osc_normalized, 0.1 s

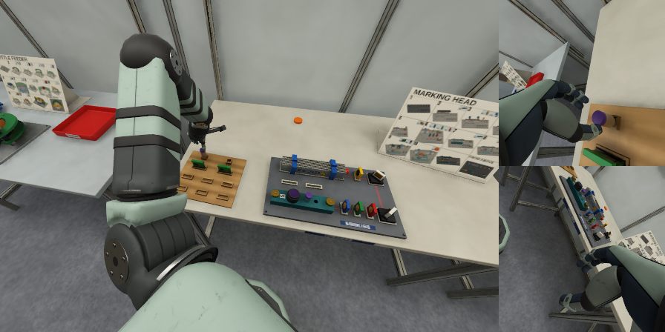R 322 -484 183, 0 0 -100, 57 82 0, 51, tips 12 8 104, 20 71 105, 5 71 105, -8 34 56. L 403 571 95, 0 0 -100, -25 -97 0, 38, tips 13 -14 105, 20 -65 105, 5 -65 106, -8 -34 56. Base. Head 40 52. Camera 112 48 655, 47 40 -78, 64 -76 0

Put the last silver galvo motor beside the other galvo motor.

[0.000, 0.000, 0.000, 0.000, 0.000, 0.000, -0.27, 0.000, 0.000, 0.000, 0.000, 0.000, 0.000, 0.000, 0.000, 0.000, 0.000, 0.000, 0.000, -0.004, -0.003, -0.067, 0.000, 0.000, 0.000, 0.05, 0.000, 0.000, 0.000, 0.000, 0.000, 0.000, 0.000, 0.000, 0.000, 0.000, 0.000, 0.000, 0.000, 0.000, 0.000, 0.000, 0.000]
